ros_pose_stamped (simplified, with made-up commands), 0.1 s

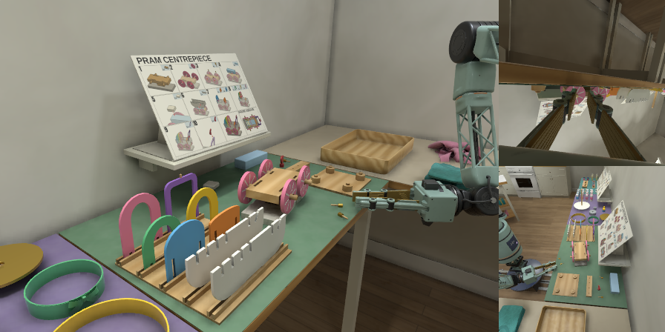R 581 -197 29, 85 53 -3, -53 85 0, 30. Base. Camera 302 731 462, 57 -75 -34, -80 -61 0
pose: {position: {x: 0.5813, y: -0.1972, z: 0.0294}, orientation: {x: -0.197, y: 0.689, z: 0.193, w: 0.670}}
gripper: {position: 0.0299}
base: {forward: 0.0000, left: 0.0000, turn_left: 0.000}

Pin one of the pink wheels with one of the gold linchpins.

pose: {position: {x: 0.5960, y: -0.1877, z: 0.0231}, orientation: {x: -0.195, y: 0.691, z: 0.191, w: 0.670}}
